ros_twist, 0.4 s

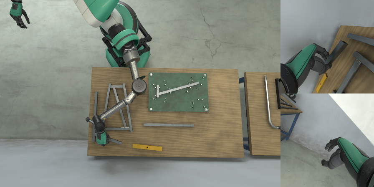R 585 -359 166, 27 32 -91, 58 70 42, 40, tips 15 19 124, 24 74 125, 6 74 125, -10 40 66, -21 39 59. L 551 659 98, -21 38 -90, -82 -57 -5, 14, tips 15 -32 123, 23 -62 125, 6 -61 125, -10 -42 56, -22 -41 51. Base. Camera 257 636 1200, -7 -10 -99, -83 56 0

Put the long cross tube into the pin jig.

right_twist: {linear: {x: 0.000, y: 0.000, z: 0.000}, angular: {x: 0.00, y: 0.00, z: 0.00}}
right_gripper: {position: 0.040}
right_thumb: {thumb_x: 0.000, thumb_y: 0.000, thumb_z: 0.000}
right_index: {index_x: 0.000, index_y: 0.000, index_z: 0.000}
right_middle: {middle_x: 0.000, middle_y: 0.000, middle_z: 0.000}
right_ring: {ring_x: 0.000, ring_y: 0.000, ring_z: 0.000}
right_little: {little_x: 0.000, little_y: 0.000, little_z: 0.000}
left_twist: {linear: {x: -0.002, y: -0.128, z: 0.017}, angular: {x: 0.01, y: -0.01, z: -0.70}}
left_gripper: {position: 0.000}
left_thumb: {thumb_x: 0.000, thumb_y: -0.008, thumb_z: -0.005}
left_index: {index_x: -0.001, index_y: 0.009, index_z: -0.005}
left_middle: {middle_x: -0.001, middle_y: 0.008, middle_z: -0.005}
left_ring: {ring_x: 0.000, ring_y: 0.000, ring_z: 0.000}
left_little: {little_x: 0.000, little_y: 0.000, little_z: 0.000}
cmd_vel: {linear: {x: 0.000, y: 0.000}, angular: {z: 0.000}}
